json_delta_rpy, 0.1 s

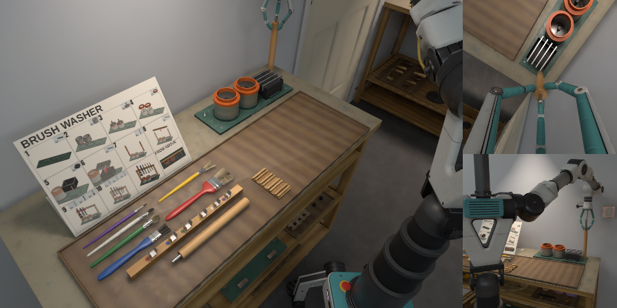R 381 -780 251, 0 1 -100, 76 -65 0, 20, tips 0 -16 199, 16 6 199, -13 11 199. Base. Camera 532 499 851, 0 -70 -72, -100 -2 2

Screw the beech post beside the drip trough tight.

{"arm": {"rotation": {"roll": 0.0, "pitch": 0.0, "yaw": -0.8}, "grip": 0.03, "middle": {"middle_x": -0.7, "middle_y": -1.3, "middle_z": -0.1}}}
